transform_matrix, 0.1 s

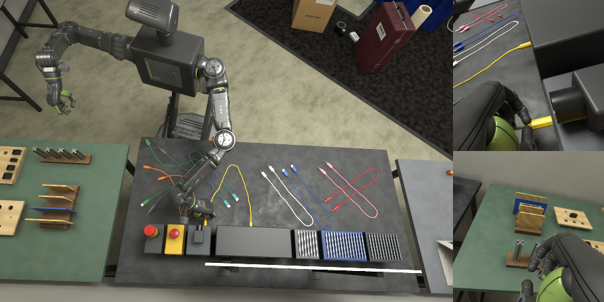R 360 -348 231, 4 38 -93, 100 -7 1, 4, tips 17 33 106, 18 61 108, 6 44 74, -10 40 66, -21 39 59. L 618 364 42, 33 14 -93, 42 -91 2, 0, tips 15 -38 107, 19 -54 108, 6 -45 62, -10 -43 56, -22 -42 51. Base. Camera 783 442 1258, -40 -6 -92, -28 96 6
right matrix: 0.057 0.998 0.036 0.360 0.924 -0.067 0.378 -0.348 0.379 0.012 -0.925 0.231; gripper: 0.004; thumb: 0.017 0.033 0.106; index: 0.018 0.061 0.108; middle: 0.006 0.044 0.074; ring: -0.010 0.040 0.066; little: -0.021 0.039 0.059
left matrix: 0.843 0.424 0.333 0.618 0.401 -0.906 0.136 0.364 0.359 0.019 -0.933 0.042; gripper: 0.000; thumb: 0.015 -0.038 0.107; index: 0.019 -0.054 0.108; middle: 0.006 -0.045 0.062; ring: -0.010 -0.043 0.056; little: -0.022 -0.042 0.051
base: 0.000 0.000 0.000

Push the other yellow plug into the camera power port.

right matrix: 0.058 0.998 0.036 0.360 0.923 -0.068 0.378 -0.348 0.379 0.011 -0.925 0.230; ring: -0.010 0.040 0.065
left matrix: 0.841 0.420 0.342 0.622 0.397 -0.907 0.136 0.364 0.368 0.021 -0.930 0.043; thumb: 0.018 -0.045 0.103; index: 0.020 -0.046 0.104; ring: -0.010 -0.044 0.056
